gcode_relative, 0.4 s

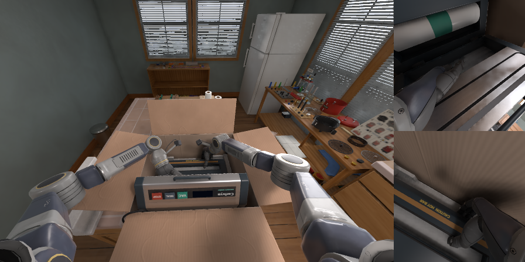R 609 -43 980, -35 23 -91, 94 11 -34, 60, tips 17 3 124, 21 78 125, 4 79 126, -12 78 122, -28 75 109. L 336 61 1160, -88 -46 10, -1 23 97, 0, tips 64 -96 79, 23 -81 105, 5 -84 111, -13 -79 105, -35 -67 91. Base. Head 0 41. Camera 124 0 1673, 75 0 -66, 0 -100 0

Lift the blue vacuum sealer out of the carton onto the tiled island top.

T1 G91 G1 X-0.3 Y-0.1 Z0.2 A0.0 B0.0 C0.0 S41.7
T1 M100 (thumb) 3.6 35.5 -19.0
T1 M100 (index) -0.9 -21.2 -7.1
T1 M100 (middle) 0.1 -14.1 -3.9
T1 M100 (ring) 0.4 -4.6 -1.6
T1 M100 (little) -0.1 -2.8 0.0
T2 M100 (ring) -0.7 0.1 1.3
T2 M100 (little) -1.5 0.5 -0.7
